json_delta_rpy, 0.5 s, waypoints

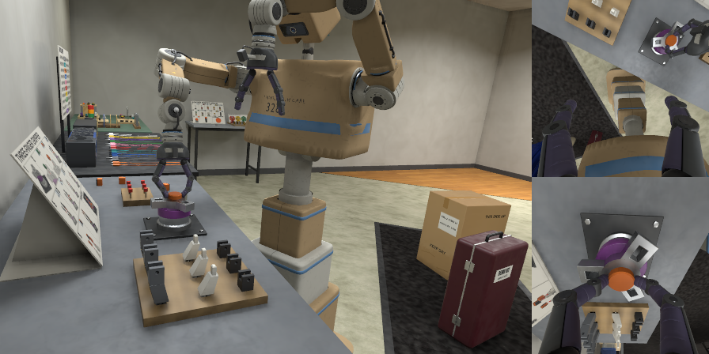R 454 -139 108, 10 20 -97, -88 48 1, 32, tips 0 -23 145, 0 25 146. L 341 62 374, 0 0 -100, 0 -100 0, 126, tips 0 75 146, 0 -74 147. Base. Camera 1092 655 422, -78 -57 -24, -61 79 8

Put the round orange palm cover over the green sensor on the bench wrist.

{"right": {"position": {"x": 0.1, "y": 0.1, "z": -0.5}, "grip": 0.34, "thumb": {"thumb_x": 0.0, "thumb_y": -4.9, "thumb_z": 0.3}, "index": {"index_x": 0.0, "index_y": 5.9, "index_z": 0.3}}, "left": {"position": {"x": 0.2, "y": -0.2, "z": -0.1}}, "base": {"forward": 0.2, "left": 0.1, "turn_left": 0.0}}
